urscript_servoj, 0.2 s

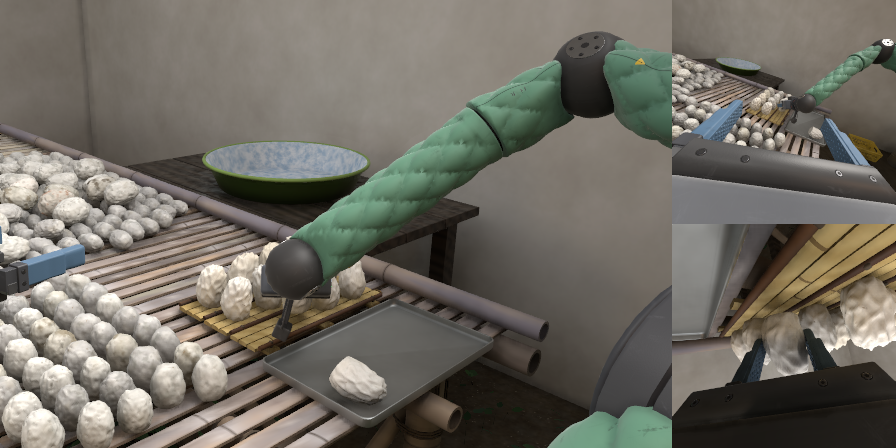R joints 103 1 -129 85 -128 78 -54, 921 88 70, 75 -38 -54, 45 89 0, 53. L joints 5 48 26 112 116 -65 136, 670 518 304, 58 -81 -7, -81 -58 1, 110. Torso joints 580. Camera -48 557 561, 83 -46 -32, -48 -88 4
servoj([1.7921, 0.0145, -2.2507, 1.4815, -2.2384, 1.3648, -0.9414]) # right
rq_move(132) # right
servoj([0.0883, 0.8384, 0.4510, 1.9556, 2.0196, -1.1387, 2.3767]) # left
rq_move(0) # left
set_torso([0.580])

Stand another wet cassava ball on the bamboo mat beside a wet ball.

servoj([1.7903, 0.0156, -2.2514, 1.4826, -2.2435, 1.3620, -0.9356]) # right
rq_move(137) # right
